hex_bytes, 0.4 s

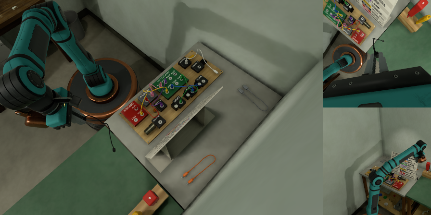R -312 600 251, 21 98 4, 16 0 -99, 11. Camera 1019, -6 90 43, 100 7 0

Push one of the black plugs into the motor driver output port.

6A293188F7E68118A0FF2
